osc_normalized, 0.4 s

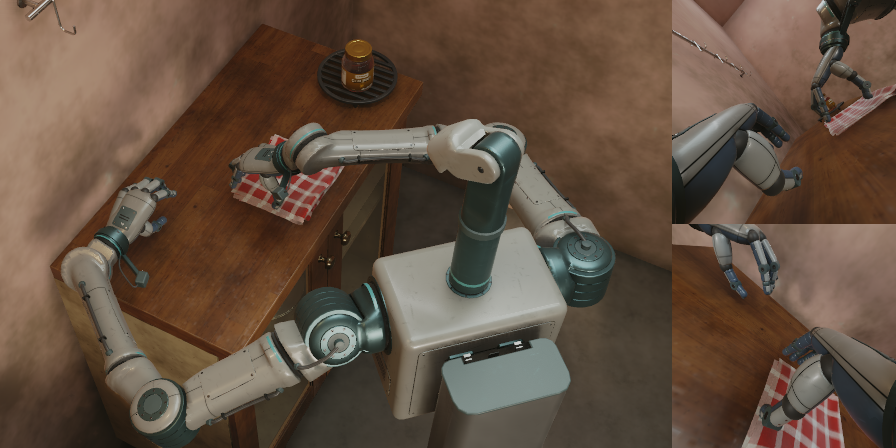R 514 238 944, 7 6 -100, 71 69 9, 80, tips 15 0 122, 21 95 122, 4 95 123, -13 95 119, -28 95 102. L 515 413 957, 56 -52 -64, -47 44 -76, 41, tips 15 -16 122, 21 -73 123, 4 -72 123, -13 -73 120, -28 -79 107. Camera -656 421 2358, 59 -18 -79, -27 -96 1

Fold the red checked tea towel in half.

[-0.125, -0.123, -0.024, 0.002, 0.003, 0.315, -0.71, 0.000, 0.000, 0.000, 0.000, 0.000, 0.000, 0.000, 0.000, 0.000, 0.000, 0.000, 0.000, 0.000, 0.000, 0.000, 0.000, 0.000, 0.000, 0.000, 0.000, 0.000, 0.12, 0.000, 0.000, 0.000, 0.000, 0.000, 0.000, 0.000, 0.000, 0.000, 0.000, 0.000, 0.000, 0.000, 0.000, 0.000]
